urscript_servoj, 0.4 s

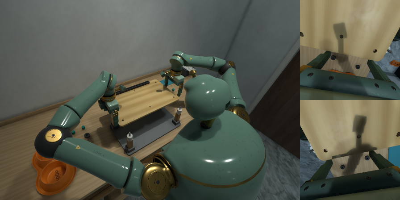R joints 130 45 -98 106 -110 118 -70, 491 -210 189, -2 -2 -100, 100 0 -2, 110. L joints 133 45 -102 106 -107 115 -68, 492 210 188, -1 2 -100, -100 0 1, 110. Torso joints 206. Base. Camera -14 386 772, 57 -48 -67, -58 -81 8
servoj([2.2726, 0.7854, -1.7144, 1.8491, -1.9143, 2.0665, -1.2139]) # right
rq_move(0) # right
servoj([2.3214, 0.7792, -1.7801, 1.8522, -1.8602, 2.0045, -1.1910]) # left
rq_move(1) # left
set_torso([0.206])
set_base([0.000, 0.000, 0.0000])

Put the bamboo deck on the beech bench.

servoj([2.2293, 0.5753, -1.7788, 1.3821, -1.9218, 2.0332, -1.4688]) # right
servoj([2.2608, 0.5641, -1.8345, 1.3812, -1.8618, 1.9835, -1.4466]) # left
